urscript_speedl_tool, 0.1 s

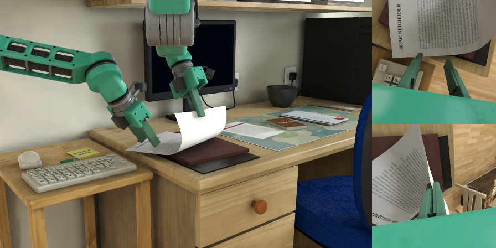R 44 261 1135, 34 86 -39, 56 -51 -65, 1. L -99 309 1075, 43 82 38, 67 0 -74, 50. Base. Camera 360, 0 23 97, 100 0 0

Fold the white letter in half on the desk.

speedl(in_tool([0.012, 0.086, 0.044, 0.25, -0.09, 0.07]), a=5) # right
rq_move(255) # right
speedl(in_tool([0.000, 0.000, 0.000, 0.00, 0.00, 0.00]), a=5) # left
rq_move(133) # left
set_base([0.000, 0.000, 0.00])
